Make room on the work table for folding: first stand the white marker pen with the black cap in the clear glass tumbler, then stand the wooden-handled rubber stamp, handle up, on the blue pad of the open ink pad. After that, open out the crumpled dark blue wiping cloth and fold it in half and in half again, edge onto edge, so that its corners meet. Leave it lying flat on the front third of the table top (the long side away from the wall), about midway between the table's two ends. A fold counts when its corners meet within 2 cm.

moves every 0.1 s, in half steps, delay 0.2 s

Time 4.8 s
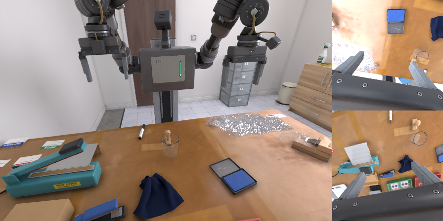C527 R452533377500600500599500513110e434472437 L567544380500600500401500487110e570484444

hold
R500494500 L500496500
R500482500e500484500 L500484500e500484500
R502466501e497466500 L500466500e503466500
R499452502e500452500 L502450501e497452500
R499442502e512452504 L500442503e487452501
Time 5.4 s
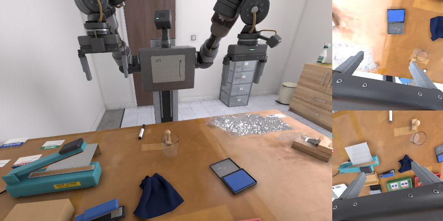C527 R452530376500600500599500513110e434469437 L567541380500600500401500487110e570481444

R500446500e509454501 L499446502e490454500
R500454500e503456500 L498454499e496456499
R501458498e500456500 L501456498e500456500
R500456500e500456500 L500456500e500456500
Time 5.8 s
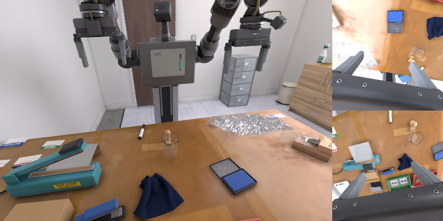C527 R452520377500600500599500513110e435462438 L567531381500600500401500487110e568474444

R502456501e498456499 L499456502e503456500
R500458503e494456498 L500458500e506456499
R500468500e485458497 L502468501e516458499
Re487474498 L500484500e513474499
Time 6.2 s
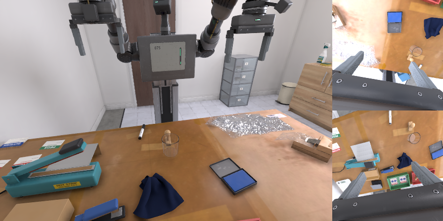C527 R452510377500600500599500513110e435451438 L567521381500600500401500487110e569462444

L500496500
R500500500
hold
hold
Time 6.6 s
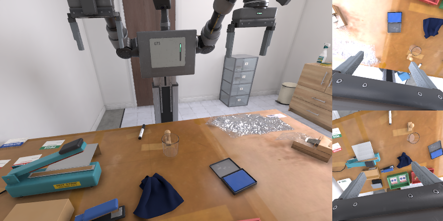C527 R452509376500600500599500513110e433447437 L567519380500600500401500487110e570459444

hold
hold
R500502500500498500500
R500506500502494501500
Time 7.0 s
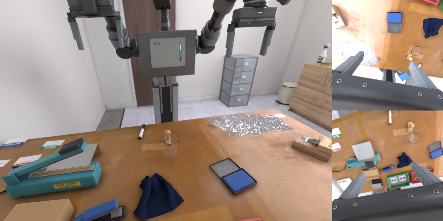C527 R452508377500600500599500513110e434447437 L567519381500600500401500487110e570459444

R499510502502488501500
R499514502502480504500
R496520502502474504500
R495526504504470505500e495512489
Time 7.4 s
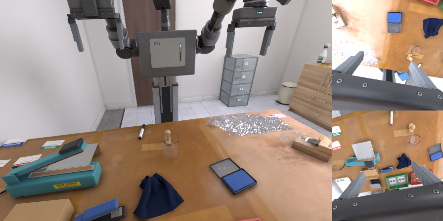C527 R452510377499600501598501519110e434448437 L567519380500600500401500487110e570459444

R495530504505464503500e493514485
R495536504507458505500e496514485
R495540504508452506500e495512487
R495542507509446504500e496514485
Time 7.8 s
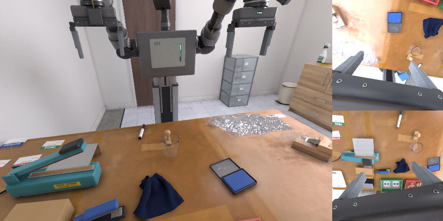C527 R451515377496600503591503541110e433449436 L567519381500600500401500487110e570459444

R496546509509440504500e493516485
R495552511512436504500e491518484
R493554510512430504500e493518483
R495556511515426503500e494520481
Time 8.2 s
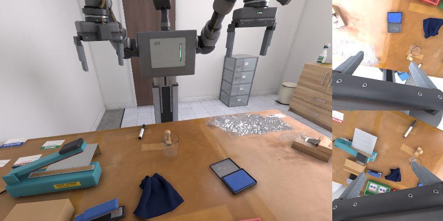C527 R450526379490599508564501577110e431453432 L567519381500600500401500487110e570459444

R495558514516422501500e492524480
R496560517517418500500e491524481
R496562519518414498500e488526482
R498564520521410498500e491526481
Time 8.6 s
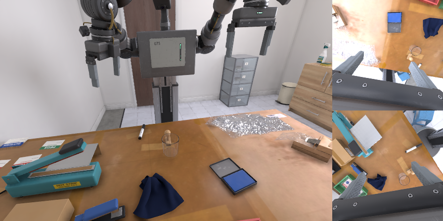C527 R449536381484598511522493597110e430456429 L567519380500600500401500486110e571459444

R498564523522406496500e490528479
R500566524523404494500e489528480
R501566527525402493500e487530481
R503566531526402491500e487532481
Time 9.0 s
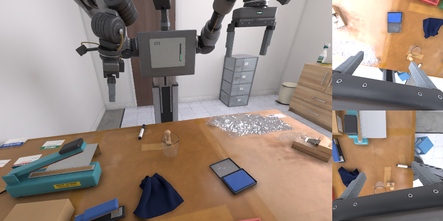C527 R448549385478597513460479589110e428462425 L567519381500600500401500487110e570459444

R504564532526400491500e488532482
R505562535525398488500e487532484
R506562536526398487500e485532482
R507560539528396485500e485534482
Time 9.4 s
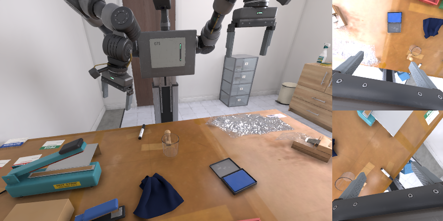C527 R449564392474596513409471529110e425470420 L567519380500600500401500487110e570459444

R509558540528396485500e487534484
R509556543526398484500e486536485
R512552545526400484500e488534486
R513548548525400481500e486532488
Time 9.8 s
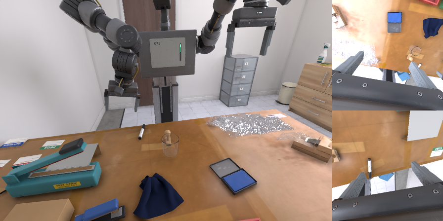C527 R450577400474596513412483455110e422477417 L567519380500600500401500487110e570459444

R512548550525400481500e486532488
R512544550524402480500e485534490
R514540549521406480500e487534491
R514536549519410479500e489532492
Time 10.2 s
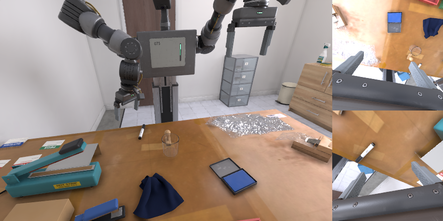C527 R453586410478597513462503408110e420483414 L567519381500600500401500486110e570459444

R514534549519412479500e484530491
R513530551517416480500e486530492
R514528549515418479500e487530494
R514522546512422479500e491528496
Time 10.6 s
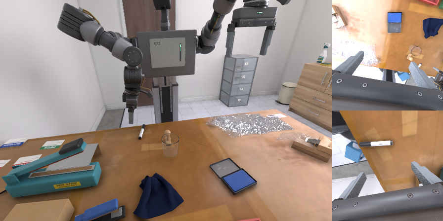C527 R455593419483598513517516403110e418488413 L567519381500600500401500487110e570459444

R514520546512426479500e488526496
R512516545511432481500e488526496
R510514541510438482500
R510512538507442483500
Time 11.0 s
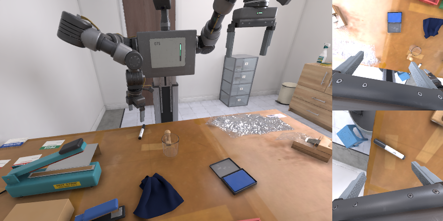C527 R459598430490598514571517432110e415495412 L567519380500600500401500487110e570459444

R511510537506446485500
R509508533503452485500
R508506530503458485500
R506506526504462488500
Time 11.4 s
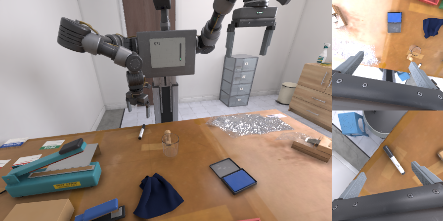C527 R461600437495599515593510464110e414499411 L567519381500600500401500487110e570459444

R506504523502468490500
R503502519501474491500
R504502515503480492500
R503502509502486494500
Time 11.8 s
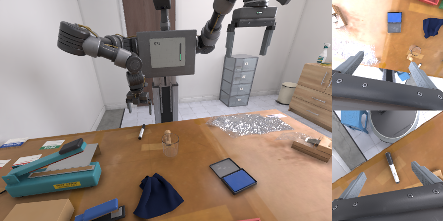C527 R462601442500599516599503487110e413502411 L567519380500600500401500487110e570459444

R503500507501490496500
hold
hold
R500500500
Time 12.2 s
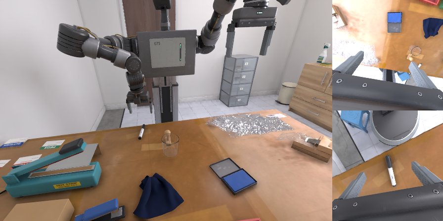C527 R462601443501598517600499495110e412503411 L567519380500600500401500487110e570459444

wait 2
R500508500500500500460
R500520500500500500460
R499538502502500501460
R500554500
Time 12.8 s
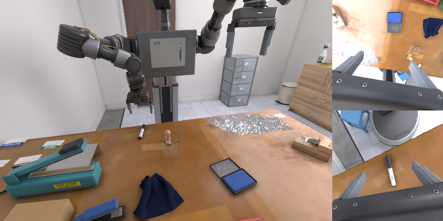C527 R462602443501598517600499495110e412503411 L567519381500600500401500487110e570459444

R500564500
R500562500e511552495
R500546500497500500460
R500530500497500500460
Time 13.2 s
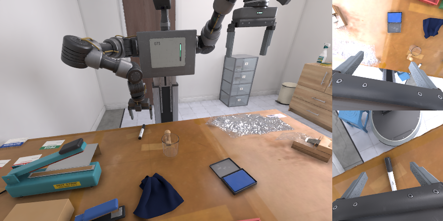C527 R462615443501598518600500495089e413515410 L567519380500600500401500487110e570459444

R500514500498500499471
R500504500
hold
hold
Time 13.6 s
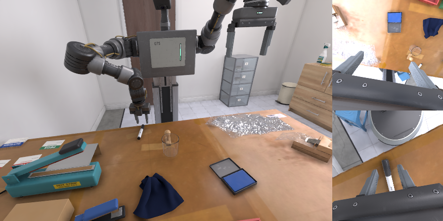C527 R462619443501599517600500495046e414519409 L567519381500600500401500487110e570459444

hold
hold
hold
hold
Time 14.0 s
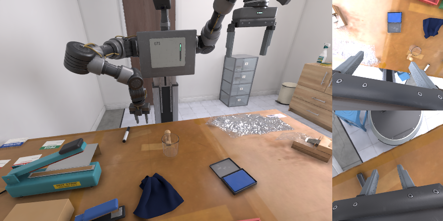C527 R462619443501599517600500495046e414519409 L567519381500600500401500487110e571459444

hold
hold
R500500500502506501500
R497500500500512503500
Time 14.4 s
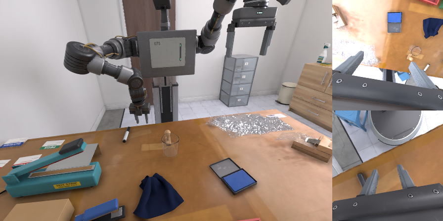C527 R462619443501599517600500495046e414519409 L567519381500600500401500487110e570459444

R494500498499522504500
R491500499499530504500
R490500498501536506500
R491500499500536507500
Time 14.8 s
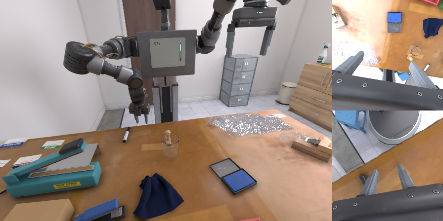C527 R461619443501599517598502481046e413519410 L567519380500600500401500487110e570459444

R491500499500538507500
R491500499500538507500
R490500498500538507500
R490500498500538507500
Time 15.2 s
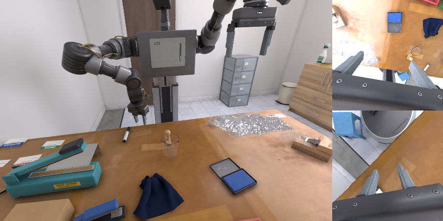C527 R459619443501599517590507456046e410519410 L567519380500600500401500487110e570459444

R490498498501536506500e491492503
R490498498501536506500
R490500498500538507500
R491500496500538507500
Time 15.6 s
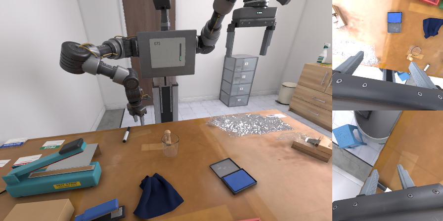C527 R457619442501598517575511435046e408518411 L567519381500600500401500487110e570459444

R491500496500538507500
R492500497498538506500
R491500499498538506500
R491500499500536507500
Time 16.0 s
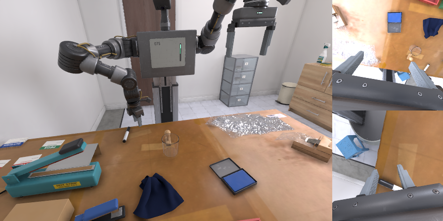C527 R455619441501599517554514417046e406518412 L567519380500600500401500487110e570459444

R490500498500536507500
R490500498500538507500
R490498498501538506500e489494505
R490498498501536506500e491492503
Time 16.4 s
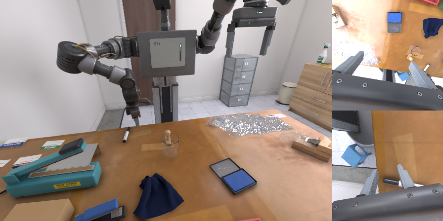C527 R453619441500599516529516406046e404518413 L567519381500600500401500487110e570459444

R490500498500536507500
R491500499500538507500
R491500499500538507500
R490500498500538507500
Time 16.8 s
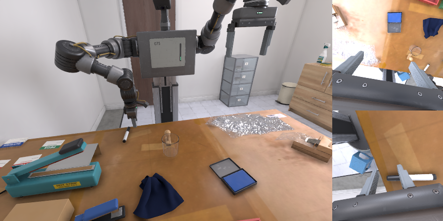C527 R451619440500599517503517401046e402517413 L567519381500600500401500487110e570459444

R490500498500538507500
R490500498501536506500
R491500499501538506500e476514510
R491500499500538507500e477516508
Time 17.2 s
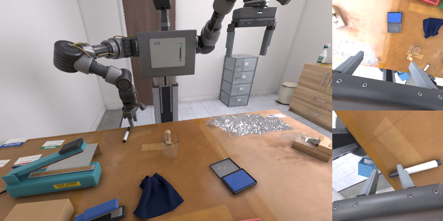C527 R449619440500599517476516404046e399517414 L567519381500600500401500487110e570459444

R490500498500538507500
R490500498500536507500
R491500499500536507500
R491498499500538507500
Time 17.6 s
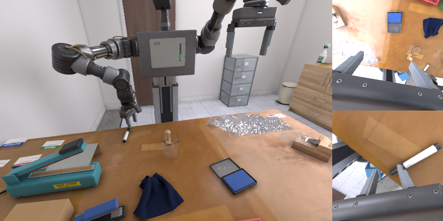C527 R447619439500599517451515414046e396520416 L567519380500600500401500487110e570459444

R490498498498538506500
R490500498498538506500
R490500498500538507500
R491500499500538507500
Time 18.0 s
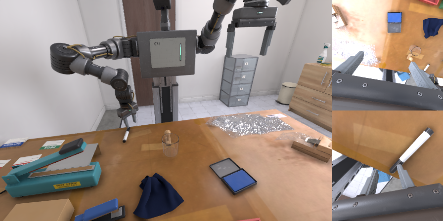C527 R445618439500599517432512428046e394520417 L567519380500600500401500487110e570459444

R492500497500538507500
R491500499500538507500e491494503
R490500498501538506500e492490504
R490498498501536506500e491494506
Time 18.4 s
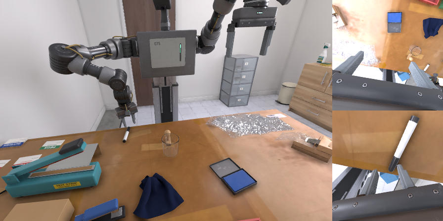C527 R443619439499599517413508451046e392520418 L567519380500600500401500487110e570459444

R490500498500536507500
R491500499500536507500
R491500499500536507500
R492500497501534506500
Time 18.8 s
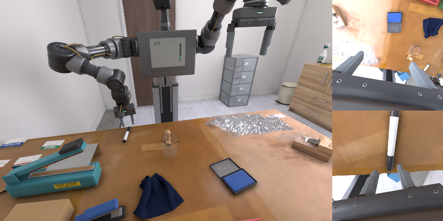C527 R441619438499599517403503476046e390519419 L567519381500600500401500487110e571459444

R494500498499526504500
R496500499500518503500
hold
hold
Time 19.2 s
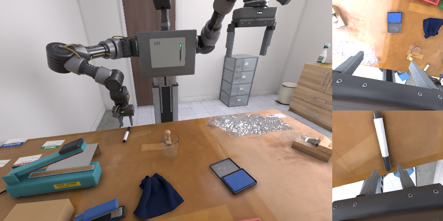C527 R440619438499598517400500495046e388519420 L567519381500600500401500487110e571459444

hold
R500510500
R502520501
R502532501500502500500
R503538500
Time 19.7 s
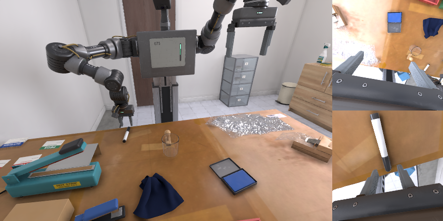C527 R440620438499598518400500496046e388521420 L567519381500600500401500487110e571459444

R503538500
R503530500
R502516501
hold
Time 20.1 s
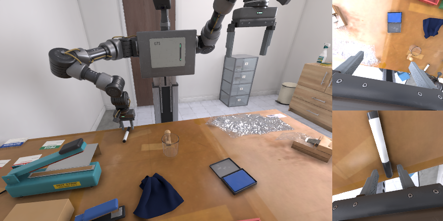C527 R440627438499598518400500497046e390526420 L567519380500600500401500487110e571459444

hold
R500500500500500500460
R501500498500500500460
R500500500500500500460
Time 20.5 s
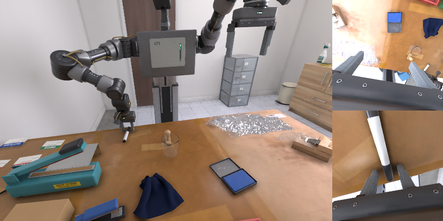C527 R440628438500598518400500497046e390527420 L567519381500600500401500487110e571459444

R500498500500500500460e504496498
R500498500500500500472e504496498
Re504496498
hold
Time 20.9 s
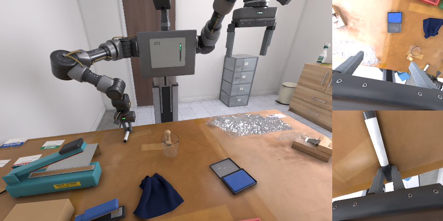C527 R440628438499598518400500497020e390527420 L567519380500600500401500487110e570459444

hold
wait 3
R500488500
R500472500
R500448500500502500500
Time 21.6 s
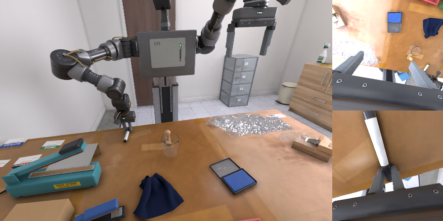C527 R440628438499598518400500497019e390526420 L567519380500600500401500487110e570459444

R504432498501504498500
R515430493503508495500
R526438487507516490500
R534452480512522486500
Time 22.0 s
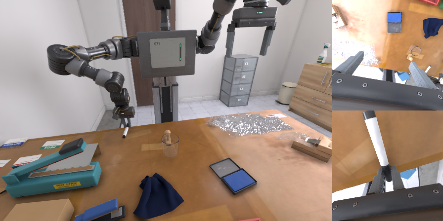C527 R441617437501598518400501498019e388517421 L567519381500600500401500487110e570459444

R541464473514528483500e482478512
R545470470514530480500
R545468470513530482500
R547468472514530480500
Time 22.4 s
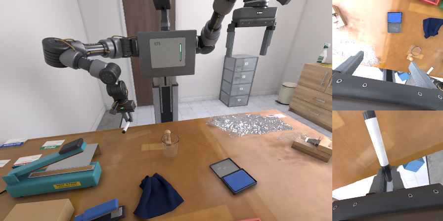C527 R447609434512596524401509512019e385513422 L567519381500600500401500487110e570459444

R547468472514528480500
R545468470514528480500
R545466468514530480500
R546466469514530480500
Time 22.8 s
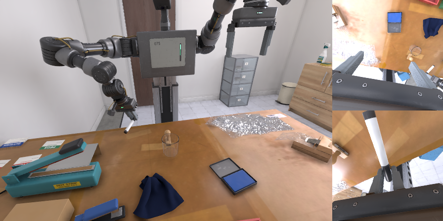C527 R457602427532590529409520536019e381513425 L567519381500600500401500487110e570459444

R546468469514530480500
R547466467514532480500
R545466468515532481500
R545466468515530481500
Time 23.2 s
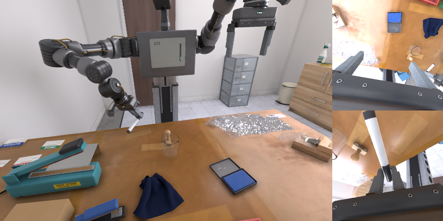C527 R466596421547583529420526554019e380515426 L567519381500600500401500487110e570459444

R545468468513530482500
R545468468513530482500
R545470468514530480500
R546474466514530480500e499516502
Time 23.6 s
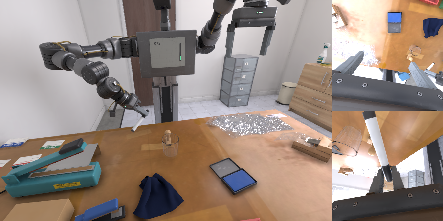C527 R475589415563573525437529572019e378518427 L567519380500600500401500487110e570459444

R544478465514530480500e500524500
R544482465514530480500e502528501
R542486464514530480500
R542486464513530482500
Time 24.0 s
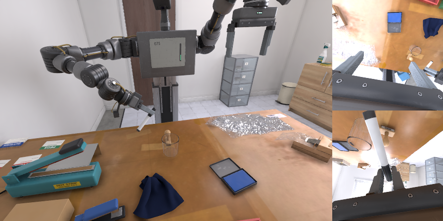C527 R485583407578561516461527588019e378524428 L567519381500600500401500487110e570459444

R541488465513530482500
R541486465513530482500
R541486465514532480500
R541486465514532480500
